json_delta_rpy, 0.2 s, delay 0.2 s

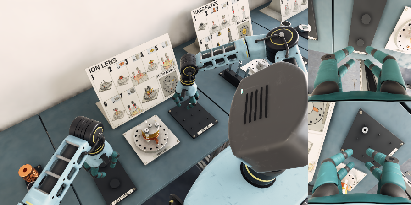R 483 -199 91, 0 1 -100, -85 -53 0, 28, tips 18 -22 131, 19 22 131, -19 22 131, -19 -22 131. L 390 238 164, 0 0 -100, 22 -98 0, 25, tips 19 21 131, 19 -21 131, -19 -20 131, -19 20 131. Base. Camera 11 264 892, 54 -34 -77, -57 -82 -4

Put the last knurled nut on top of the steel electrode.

{"right": {"position": {"x": 0.8, "y": -4.4, "z": -11.4}, "rotation": {"roll": 0.0, "pitch": 0.0, "yaw": 0.1}}}
